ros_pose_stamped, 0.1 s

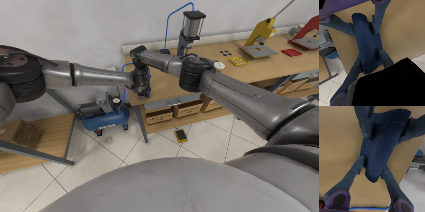R 651 -55 17, 4 -1 -100, 19 98 0, 34. L 577 -40 20, 47 -9 -88, -19 -98 0, 36. Camera 110 -18 508, 58 -15 -80, -25 -97 0
right_pose: {position: {x: 0.6510, y: -0.0550, z: 0.0171}, orientation: {x: 0.097, y: 0.995, z: -0.003, w: 0.021}}
right_gripper: {position: 0.0345}
left_pose: {position: {x: 0.5767, y: -0.0402, z: 0.0196}, orientation: {x: 0.964, y: -0.094, z: 0.246, w: 0.025}}
left_gripper: {position: 0.0358}

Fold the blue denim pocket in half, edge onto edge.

right_pose: {position: {x: 0.6515, y: -0.0537, z: 0.0131}, orientation: {x: 0.097, y: 0.995, z: -0.002, w: 0.018}}
right_gripper: {position: 0.0291}
left_pose: {position: {x: 0.5773, y: -0.0383, z: 0.0156}, orientation: {x: 0.964, y: -0.094, z: 0.247, w: 0.025}}
left_gripper: {position: 0.0309}
